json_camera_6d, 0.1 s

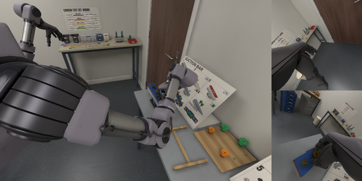R 167 52 776, 0 79 62, -72 -43 55, 26, tips 15 26 124, 22 67 125, 5 67 126, -11 40 66, -27 38 59. L -556 -338 873, -1 79 62, -35 58 -74, 96, tips 15 12 123, 26 -105 124, 5 -106 125, -16 -106 122, -40 -102 103. Base. Camera 623, 1 -79 -62
{"right": {"position": [0.167, 0.052, 0.776], "rotation": [-0.698, 0.445, -0.561, -0.716, -0.430, 0.550], "gripper": 0.026, "thumb": [0.015, 0.026, 0.124], "index": [0.022, 0.067, 0.125], "middle": [0.005, 0.067, 0.126], "ring": [-0.011, 0.040, 0.066], "little": [-0.027, 0.038, 0.059]}, "left": {"position": [-0.556, -0.338, 0.873], "rotation": [0.936, 0.222, -0.273, -0.351, 0.576, -0.738], "gripper": 0.096, "thumb": [0.015, 0.012, 0.123], "index": [0.026, -0.105, 0.124], "middle": [0.005, -0.106, 0.125], "ring": [-0.016, -0.106, 0.122], "little": [-0.040, -0.102, 0.103]}, "base": [0.000, 0.000, 0.000]}

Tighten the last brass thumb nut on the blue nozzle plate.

{"right": {"position": [0.166, 0.052, 0.775], "rotation": [-0.613, 0.483, -0.625, -0.790, -0.383, 0.478], "gripper": 0.019, "thumb": [0.015, 0.030, 0.124], "index": [0.022, 0.062, 0.125], "middle": [0.005, 0.063, 0.126], "ring": [-0.012, 0.040, 0.066], "little": [-0.027, 0.038, 0.059]}, "left": {"position": [-0.557, -0.338, 0.873], "rotation": [0.936, 0.221, -0.273, -0.351, 0.576, -0.738], "gripper": 0.096, "thumb": [0.015, 0.012, 0.123], "index": [0.026, -0.105, 0.124], "middle": [0.005, -0.106, 0.125], "ring": [-0.016, -0.106, 0.122], "little": [-0.040, -0.102, 0.103]}, "base": [0.000, 0.000, 0.000]}
